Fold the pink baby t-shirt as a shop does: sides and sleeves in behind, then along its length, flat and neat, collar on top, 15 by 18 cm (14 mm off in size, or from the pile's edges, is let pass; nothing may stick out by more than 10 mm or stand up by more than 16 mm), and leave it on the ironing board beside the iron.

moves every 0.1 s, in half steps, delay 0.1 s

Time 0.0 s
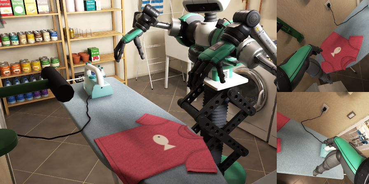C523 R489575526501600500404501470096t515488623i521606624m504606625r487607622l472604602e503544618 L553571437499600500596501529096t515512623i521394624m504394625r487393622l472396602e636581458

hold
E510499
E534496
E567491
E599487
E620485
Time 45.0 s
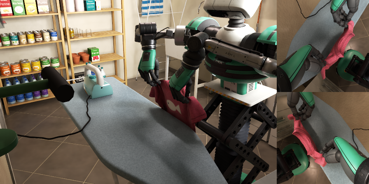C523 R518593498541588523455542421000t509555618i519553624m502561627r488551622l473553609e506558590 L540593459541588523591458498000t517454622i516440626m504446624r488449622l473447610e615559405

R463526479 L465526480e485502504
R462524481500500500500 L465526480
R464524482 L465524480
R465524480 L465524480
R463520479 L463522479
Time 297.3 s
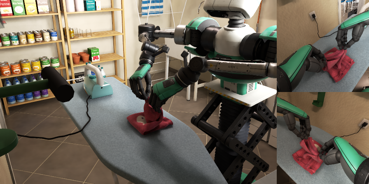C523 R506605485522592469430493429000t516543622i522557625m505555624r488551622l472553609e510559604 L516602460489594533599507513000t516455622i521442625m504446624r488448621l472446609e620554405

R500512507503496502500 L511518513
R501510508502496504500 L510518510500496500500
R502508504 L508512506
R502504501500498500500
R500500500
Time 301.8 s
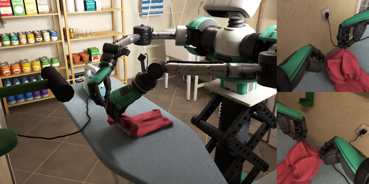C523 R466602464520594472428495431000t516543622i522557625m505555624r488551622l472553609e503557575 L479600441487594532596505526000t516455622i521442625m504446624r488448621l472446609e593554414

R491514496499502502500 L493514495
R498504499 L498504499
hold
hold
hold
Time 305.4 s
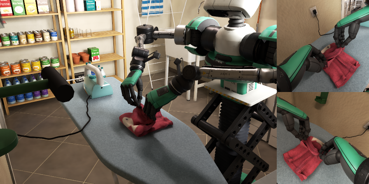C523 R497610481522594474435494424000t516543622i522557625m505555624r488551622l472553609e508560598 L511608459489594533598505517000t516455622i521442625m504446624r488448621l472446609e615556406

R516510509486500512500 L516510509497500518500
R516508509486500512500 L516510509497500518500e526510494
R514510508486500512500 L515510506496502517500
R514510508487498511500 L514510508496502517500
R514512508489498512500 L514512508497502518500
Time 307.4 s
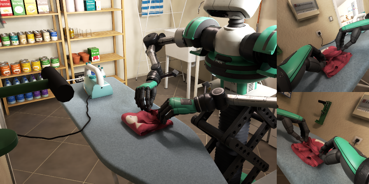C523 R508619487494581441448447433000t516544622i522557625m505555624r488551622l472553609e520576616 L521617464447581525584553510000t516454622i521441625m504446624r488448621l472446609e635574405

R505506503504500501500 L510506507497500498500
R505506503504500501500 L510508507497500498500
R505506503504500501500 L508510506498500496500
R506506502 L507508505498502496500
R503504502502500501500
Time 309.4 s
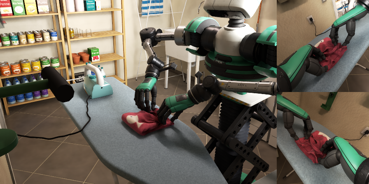C523 R510621489509595469443479421023t515528624i521566625m504566625r488566622l472568609e513566609 L525619466478595524598521507023t515472624i521434625m504434625r488434621l472432609e627564404

R502496501511496495500 L504496501498502489500
L502498501499502494500
hold
hold
hold
R508500503501498498500 L505498503500502500500
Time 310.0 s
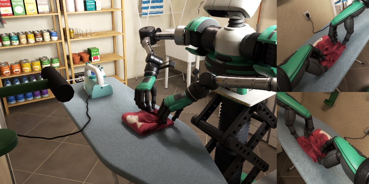C523 R510620490512596475444486418023t515528624i521566625m504566625r488566622l472568609e512564607 L526619466485596523599514506023t515472625i521434625m504434625r488434621l472432609e624561404

R514500505503496500500 L511498505498504499500
R515500506504496501500 L514496505500504497500
R515500506503494500500 L512494504500506497500
R514500505503494500500 L509494504498506496500
R513500506503494500500 L509494504498506496500
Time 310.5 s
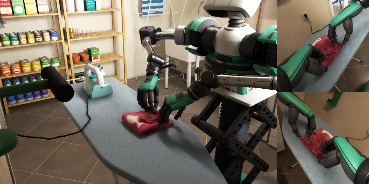C523 R514620491514597478447488416023t515528624i521566625m504566625r488566622l472568609e512564608 L529618467488597523599512502023t515472625i521434625m504434625r488434621l472432609e625561404

R514498508506494499500 L510492503500506497500
R514498508504494501500 L510488500498508499500
R514496508503492500500 L511484498497508498500
R513496509503492500500 L511482498498508496500
R510494507503494500500 L510480497500506497500
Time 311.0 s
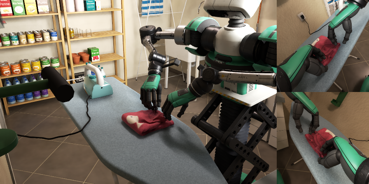C523 R517620494515597482453491412023t515528624i521566625m504566625r488566622l472568609e513563608 L532615467492597521599509495023t515472625i521434625m504434625r488434621l472432609e627559404

R507492505504496498500 L506480495500504497500
R500488503504498498500 L503480492498502496500
R496486502 L501480491
R490480503503500500500e500484497 L500480490501500496500
R488474504506500499500 L496478488501500496500
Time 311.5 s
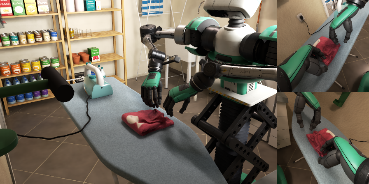C523 R518617495516598485455494411023t515528624i521566625m504566625r488566622l472568609e513562609 L533610466495598521600506492023t515472625i521434625m504434625r488434621l472432609e629556404

R485468504 L495476487498500496500e500482500
R482464504504502498500 L493474485498498496500
R477460505 L490474483501498496500
R474456506504502498500 L488474482501498496500
R469452505504504498500 L487472481500496497500
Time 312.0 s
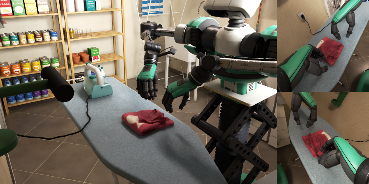C523 R513608496517598489454498411023t515528624i521566625m504566625r488566622l472568609e513557609 L531603461499598521600502494023t515472625i521434625m504434625r488434621l472432609e629553404

R468452504504504498500 L487472481500496497500
R479470502 L491482489
hold
hold
hold
R488500482497494500500r500497500l500497500 L500500500498496496500t500505500i500495500m500495500r500494500l500494500
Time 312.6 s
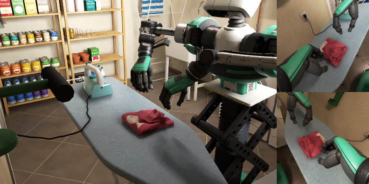C523 R508600497518598490452500412023t515528624i521566625m504566625r488566622l472568609e513555609 L529599458500598521600501496023t515472625i521434625m504434625r488434621l472432609e628551404

R477502464494486501500t500505499i500497499m500499499r500494500l500494500 L498500499496492492500t500503500i500497500m500497500r500497500l500497500
R471506458494482501500t500502500i500498500m500498500r500498500l500498500 L496502499494490491500t500507500i500493500m500493500r500493500l500493500
R473508459496482499500t500503500i500496500m500496500r500495500l501495500 L496502499494490491500t500502500i500498500m500498500r500498500l500498500
R477506459494484501500t500502501e483502461 L497502500494492491500t500507500i500494500m500494500r500493500l500494500
R479506461494486501500t500503500i500496500m500495500r500495500l500495500e485500462 L497502500495494494500t500502500i500499500m500499500r500498500l500498500
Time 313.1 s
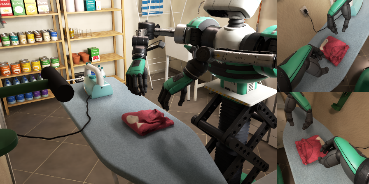C523 R502601488520597489463497407018t515530624i521563625m504564625r488562622l472564609e509556602 L529599458505598517600494502035t515478625i521428625m504428625r488428622l472425609e624550405

R481508462494486501500t500504500i500496500m500495500r500497500l500497500 L496504502496494495500t500507500i500494500m500494500r500494500l500494500
R483510461496486502500t500504500i500496500m500495500r500495500l500495500 L494504501496494495500t500502500i500498500m500498500r500499500l500498500
R486510461496486502500t500504500i500495500m500495500r500495500l500494500 L494504501496494495500t500507500i500493500m500493500r500494500l500494500
R488510462494486501500t500504500i500495500m500495500r500495500l500495500 L496504499496496495500t500502500i500498500m500498500r500498500l500499500
R491512464494488501500t500504500i500495500m500495500 L496504499t501506500i500494500m500494500r500493500l500494500
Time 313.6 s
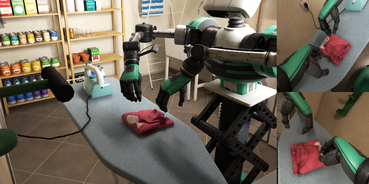C523 R498604478520597489476494403006t515536624i521557625m504556625r488554622l472556609e506557591 L528600458510599514599489509047t514484625i521422625m504422625r488422622l472419610e619548405

R494512467496488502500t500504500i500495500m500496500 L494504501t501508500i500492500m500492500r500491500l501494500
R495512465496488502500t500504500 L493506503
R497516466496490499500t500502500 L492508504t500505500r500496500l501498500e490494503
R499518467496490499500t500508497i500495498m500497499 L489508505500498500500l500498499
R500518466496490502500t501515494i499491496m500496498 L488508506
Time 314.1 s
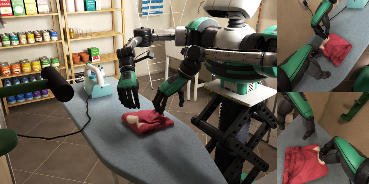C523 R496608468522597487488490401000t515540625i521552626m504551625r488551622l472553609e504562581 L526602458511598513599488509066t515494625i521413625m504412625r488411622l473412609e616548406

R503518465496490502500 L486512510
R503520465497492500500t501504499i499496499m500499500 L485512511
R504522466497492500500t501502500i500497499m501500500 L482514512
R508522469497492500500t501502499i500497499 L483514510
R506514482 L490508507
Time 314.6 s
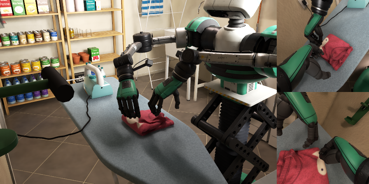C523 R497613458523596486497487401000t514542624i521551626m504549625r488551622l472553609e504566571 L522605461511598513599488510067t515495625i521412625m504412625r488411622l473413610e611548407

R502504494
hold
Rt500503499
hold
R500504500 L500508500
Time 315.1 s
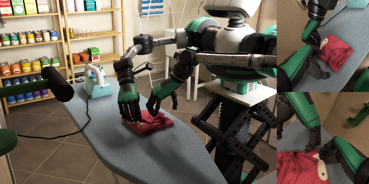C523 R498615456523596486499486401000t515541624i521551626m505550625r488551622l472553609e504568569 L521606462511598513599488510067t515495625i521412625m504412625r488411622l473413610e609548408

R500510500 L500518500
R501514498e500500497 L502524501
R500514497 L502528501500502500500
R498514499499498502500t501506498i500495498m500498499r500496500l500496500 L502530501
R500516500t502514495i499491496m500496498 L500528500
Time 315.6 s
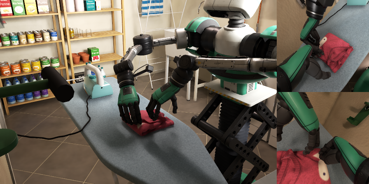C523 R497618456523596486498486401000t515541624i521551626m505550625r488551622l472553609e504568568 L521611462511598513599488510067t515495625i521412625m504412625r488411622l473413610e609551408

R501514498t503519493i499488496m500495498 L500524503
R500510497 L502520501
R500506500 L502512501
Rt502517493m500495498
hold
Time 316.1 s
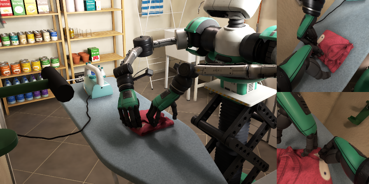C523 R497621455522596486499486401000t515544623i523549625m504549625r488547622l472549609e504570568 L521617462511598513599488509068t515495625i521412625m504412625r488411622l473413610e608553408

Rt503518493
Ri497489495m501494497
R500500500
R498502499t503518492
R498504499
R500506500
